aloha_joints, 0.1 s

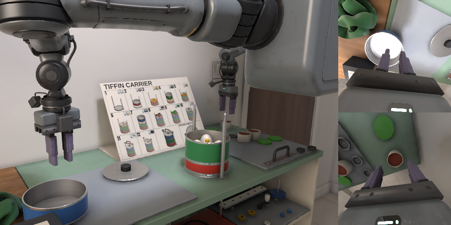R joints 96 34 -128 55 -63 23 -143, 610 -409 92, 0 0 -100, 98 -20 0, 68. L joints 116 87 -126 113 -80 -3 -56, 349 484 132, 0 0 -100, 14 -99 0, 28. Torso joints 485. Base. Camera -370 693 414, 78 -59 -23, -60 -80 1
[2.019, 1.522, -2.200, 1.980, -1.392, -0.051, -0.983, 0.30, 1.672, 0.598, -2.232, 0.963, -1.098, 0.404, -2.503, 0.72, 0.485, 0.000, 0.000, 0.000]

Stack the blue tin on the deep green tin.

[1.991, 1.499, -2.198, 1.965, -1.363, -0.052, -0.833, 0.30, 1.672, 0.599, -2.231, 0.964, -1.098, 0.403, -2.501, 0.72, 0.485, 0.000, 0.000, 0.000]
